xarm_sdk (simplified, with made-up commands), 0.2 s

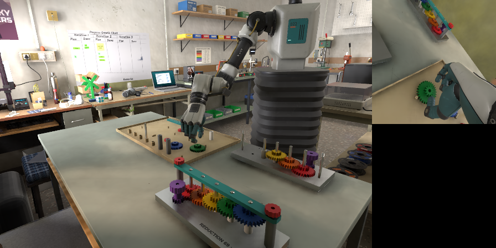R 509 -433 856, 0 0 -100, 98 -21 0, 23, tips 17 20 107, 17 73 108, 6 43 74, -10 40 66, -21 39 60. Base. Camera 1265 -348 1160, -94 -16 -30, -16 99 -3
arm.set_servo_cartesian([508.6, -433.2, 856.1, -179.9, 0.2, 77.6])
arm.set_gripper_position(202)
arm.move_thumb(16.7, 20.4, 106.8)
arm.move_index(16.9, 73.1, 107.7)
arm.move_middle(5.7, 43.3, 74.0)
arm.move_ring(-10.0, 40.3, 65.8)
arm.move_little(-21.0, 39.5, 59.9)
base.move(0.0, 0.0, 0.0)

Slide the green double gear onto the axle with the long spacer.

arm.set_servo_cartesian([509.7, -433.6, 850.1, -179.9, 0.2, 77.6])
arm.set_gripper_position(206)
arm.move_thumb(16.7, 20.3, 106.8)
arm.move_index(17.1, 72.9, 107.5)
arm.move_middle(6.2, 43.7, 73.7)
arm.move_ring(-10.1, 40.5, 65.7)
arm.move_little(-21.2, 39.5, 59.7)
base.move(-0.1, -0.1, 0.0)
